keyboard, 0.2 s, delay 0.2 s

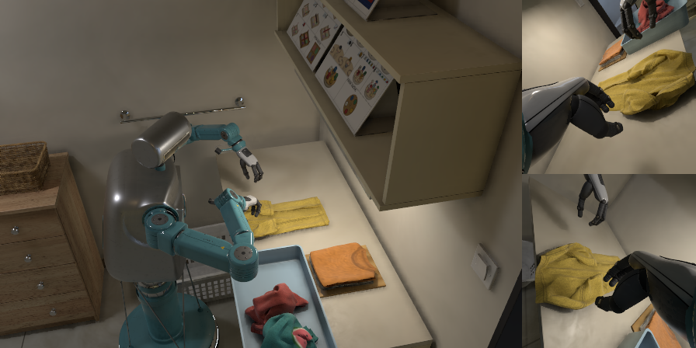R -82 1250 1393, 9 99 11, 63 -14 77, 34, tips 15 23 124, 21 71 125, 4 71 125. L -78 1260 1660, 11 99 -9, -76 14 63, 34, tips 15 -23 125, 21 -71 125, 4 -71 125. Base. Camera 1378, -2 60 80, 100 3 0

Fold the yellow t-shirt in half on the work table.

R> d8 f10 q7 L> d1 f9 s6 e5 x1
